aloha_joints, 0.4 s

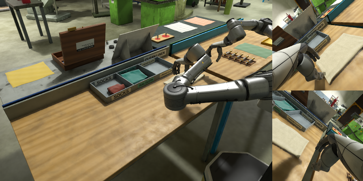R joints 77 61 -56 124 -118 91 -104, 535 -135 140, 2 0 -100, 100 1 2, 50, tips 13 18 134, 25 84 135, 7 84 136, -11 85 132. L joints 58 62 -53 136 50 -85 70, 573 169 111, 0 0 -100, -98 21 -1, 50, tips 13 -18 134, 25 -83 135, 6 -84 136, -12 -84 131. Torso joints 654. Base. Camera -64 1094 755, 62 -53 -58, -65 -76 -1
[1.015, 1.086, -0.922, 2.380, 0.881, -1.482, 1.229, 0.48, 0.013, -0.018, 0.134, 0.025, -0.083, 0.135, 0.006, -0.084, 0.136, -0.012, -0.084, 0.131, 1.352, 1.065, -0.980, 2.171, -2.057, 1.580, -1.809, 0.48, 0.013, 0.018, 0.134, 0.025, 0.084, 0.135, 0.007, 0.084, 0.136, -0.011, 0.085, 0.132, 0.654, 0.000, 0.000, 0.000]

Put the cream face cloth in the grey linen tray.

[1.018, 1.090, -0.916, 2.369, 0.894, -1.462, 1.198, 0.48, 0.014, -0.018, 0.134, 0.025, -0.083, 0.135, 0.007, -0.084, 0.135, -0.012, -0.084, 0.131, 1.341, 1.115, -0.965, 2.187, -2.032, 1.563, -1.832, 0.48, 0.013, 0.017, 0.134, 0.025, 0.084, 0.135, 0.007, 0.083, 0.136, -0.011, 0.085, 0.132, 0.654, 0.000, 0.000, 0.000]
